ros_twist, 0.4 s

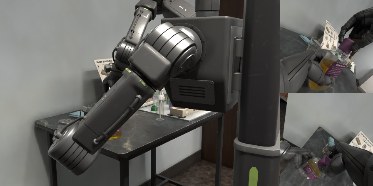R 429 -64 154, -1 0 -100, 92 -38 -1, 23, tips 13 22 104, 21 57 105, 2 60 105, -8 34 51, -18 34 46. L 428 -63 61, -60 -77 -22, -78 62 -3, 38, tips 12 -13 105, 18 -64 105, 3 -63 106, -11 -62 102, -23 -60 91. Base. Camera -190 805 397, 48 -85 -20, -87 -49 -1

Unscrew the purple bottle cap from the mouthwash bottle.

right_twist: {linear: {x: -0.002, y: 0.001, z: 0.001}, angular: {x: 0.00, y: 0.01, z: 0.80}}
right_gripper: {position: 0.008}
right_thumb: {thumb_x: -0.003, thumb_y: -0.005, thumb_z: 0.008}
right_index: {index_x: -0.001, index_y: 0.003, index_z: 0.004}
right_middle: {middle_x: 0.000, middle_y: 0.004, middle_z: 0.003}
right_ring: {ring_x: 0.000, ring_y: 0.001, ring_z: -0.006}
right_little: {little_x: -0.001, little_y: 0.000, little_z: -0.005}
left_twist: {linear: {x: 0.000, y: 0.000, z: 0.000}, angular: {x: 0.00, y: 0.00, z: 0.00}}
left_gripper: {position: 0.022}
left_thumb: {thumb_x: 0.000, thumb_y: -0.004, thumb_z: -0.001}
left_index: {index_x: 0.000, index_y: 0.003, index_z: 0.000}
left_middle: {middle_x: 0.000, middle_y: 0.002, middle_z: -0.002}
left_ring: {ring_x: 0.001, ring_y: 0.003, ring_z: -0.001}
left_little: {little_x: 0.000, little_y: 0.003, little_z: 0.001}
cmd_vel: {linear: {x: 0.000, y: 0.000}, angular: {z: 0.000}}
